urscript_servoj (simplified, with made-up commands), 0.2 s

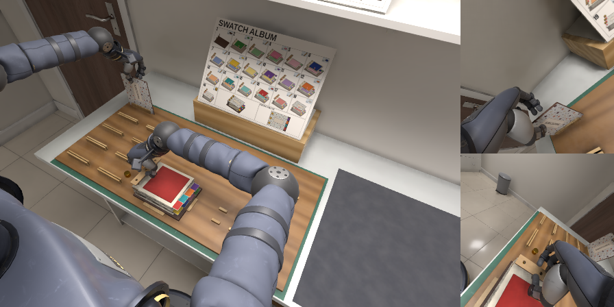R joints 74 -2 -95 82 84 -47 -9, 396 211 79, -8 -1 -100, -3 100 -1, 9, tips 18 30 107, 18 62 108, 6 45 63, -11 43 56, -22 42 51. L joints 90 56 -98 64 76 -48 13, 685 482 173, 0 18 -98, -100 0 0, 26, tips 14 -27 124, 23 -67 125, 6 -67 126, -10 -40 66, -21 -39 60. Torso joints 707. Base. Camera 92 -241 748, 58 29 -76, 48 -87 3
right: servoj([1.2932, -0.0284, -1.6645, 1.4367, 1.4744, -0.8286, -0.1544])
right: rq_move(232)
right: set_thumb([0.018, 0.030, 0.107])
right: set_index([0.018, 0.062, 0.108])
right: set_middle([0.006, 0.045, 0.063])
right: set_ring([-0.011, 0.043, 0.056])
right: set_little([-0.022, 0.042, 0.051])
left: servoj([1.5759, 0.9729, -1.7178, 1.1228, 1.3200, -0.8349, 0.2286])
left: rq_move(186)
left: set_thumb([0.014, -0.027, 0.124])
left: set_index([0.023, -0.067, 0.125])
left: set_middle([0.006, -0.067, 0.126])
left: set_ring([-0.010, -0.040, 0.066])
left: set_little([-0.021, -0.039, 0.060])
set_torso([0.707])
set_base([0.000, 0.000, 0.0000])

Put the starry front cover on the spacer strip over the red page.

right: servoj([1.2859, -0.0268, -1.6688, 1.4368, 1.4675, -0.8231, -0.1546])
right: rq_move(255)
right: set_thumb([0.017, 0.036, 0.104])
right: set_index([0.019, 0.054, 0.105])
right: set_little([-0.022, 0.041, 0.051])
left: servoj([1.5456, 0.9692, -1.7177, 1.1171, 1.3074, -0.8043, 0.2406])
left: rq_move(187)
left: set_thumb([0.015, -0.027, 0.124])
set_base([0.000, 0.000, -0.0003])
